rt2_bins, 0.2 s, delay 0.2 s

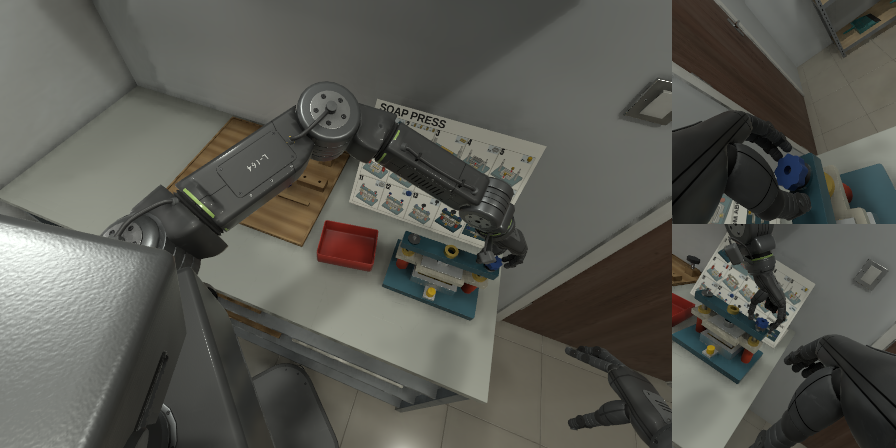R 542 -189 250, -10 26 -96, 72 68 12, 81, tips 13 -10 103, 18 89 104, 3 90 105, -11 90 102, -24 88 86. L 641 36 176, -1 2 -100, -86 50 2, 44, tips 12 -12 105, 20 -69 106, 5 -68 106, -8 -33 52, -18 -33 48. Base. Camera 187 -57 753, 29 47 -83, 88 -47 4

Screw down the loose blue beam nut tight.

0 128 128 128 128 128 128 0 128 128 128 128 128 128 128 128 128 128 128 128 128 128 128 128 128 128 128 126 211 115 128 128 128 128 128 128 128 129 128 127 128 129 128 128 128 128 128 128
